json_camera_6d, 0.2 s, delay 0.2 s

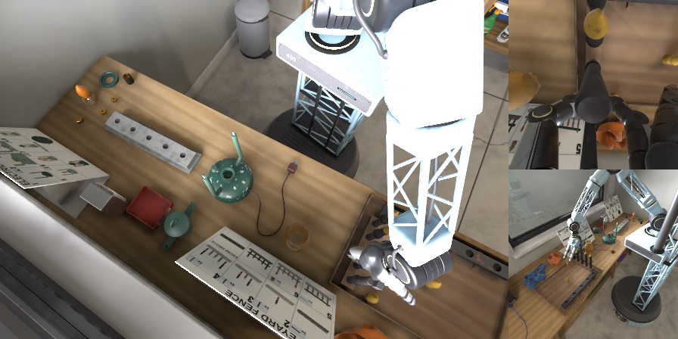R 317 263 770, 7 36 93, 86 46 -24, 18, tips 0 -23 176, 30 121 160, 0 18 179, -30 124 157. Base. Camera 974, -6 -36 -93
{"arm": {"position": [0.317, 0.263, 0.770], "rotation": [0.512, -0.814, 0.274, 0.856, 0.459, -0.236], "gripper": 0.018, "thumb": [0.000, -0.023, 0.176], "index": [0.030, 0.121, 0.160], "middle": [0.000, 0.018, 0.179], "ring": [-0.030, 0.124, 0.157]}, "base": [0.000, 0.000, 0.000]}

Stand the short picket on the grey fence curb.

{"arm": {"position": [0.317, 0.263, 0.770], "rotation": [0.512, -0.814, 0.274, 0.856, 0.459, -0.236], "gripper": 0.000, "thumb": [0.000, -0.005, 0.168], "index": [0.030, 0.112, 0.167], "middle": [0.000, -0.011, 0.164], "ring": [-0.030, 0.114, 0.165]}, "base": [0.000, 0.000, 0.000]}
